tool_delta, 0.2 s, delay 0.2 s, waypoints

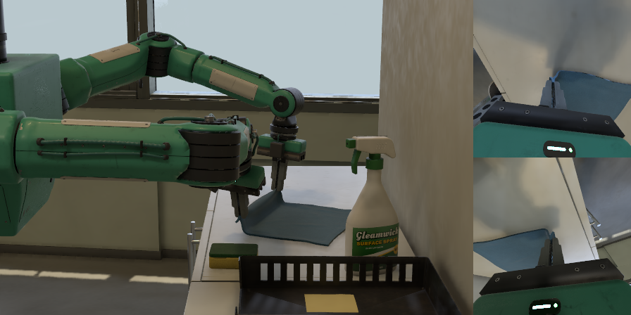R 8 519 1667, 9 91 40, -92 -8 38, 3. L 99 521 1885, -10 99 -3, 92 8 -38, 4. Camera 574, 0 23 97, 100 1 0

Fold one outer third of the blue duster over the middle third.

R499456501491500505497 L500546501510500499496
